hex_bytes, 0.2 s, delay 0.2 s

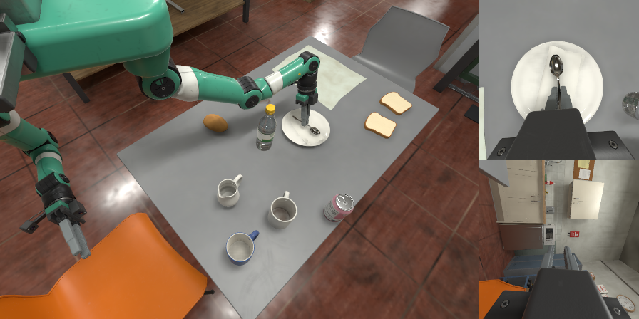R -354 581 98, 65 -16 -74, -15 -99 8, 20. L 282 749 629, 16 95 -28, -72 -8 -69, 6. Base. Camera 1516, 2 86 51, 100 -2 0

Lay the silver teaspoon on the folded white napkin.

800800800800800800C12800800800800800800BDA800800800
